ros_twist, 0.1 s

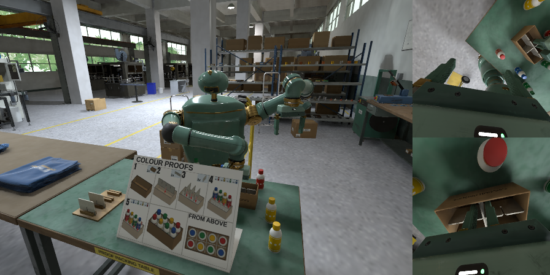R 525 7 914, 0 1 -100, -49 -87 0, 19. L 448 274 1147, 0 0 -100, 0 -100 0, 110. Base. Camera 1319 -252 1432, -94 16 -31, 17 99 -1

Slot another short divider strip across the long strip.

right_twist: {linear: {x: -0.002, y: 0.002, z: 0.082}, angular: {x: 0.00, y: 0.00, z: 0.00}}
right_gripper: {position: 0.025}
left_twist: {linear: {x: 0.000, y: 0.000, z: 0.000}, angular: {x: 0.00, y: 0.00, z: 0.00}}
left_gripper: {position: 0.110}
cmd_vel: {linear: {x: 0.000, y: 0.000}, angular: {z: 0.00}}
